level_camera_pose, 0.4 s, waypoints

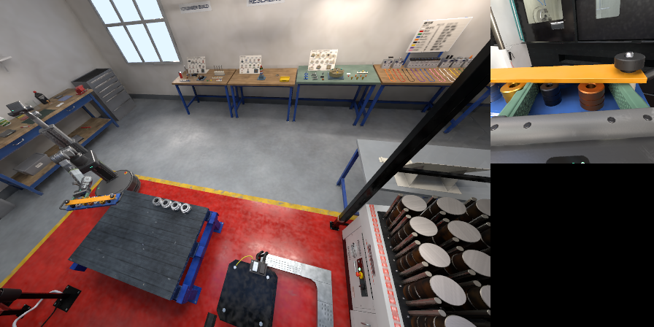R -1539 1107 625, 32 -3 -95, -95 1 -32, 97. Base. Camera 1317, -9 77 63, 99 11 0
R115777406532497405405501468097 B500500500

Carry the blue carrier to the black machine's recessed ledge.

R115772406530490405406514468102 B504495500
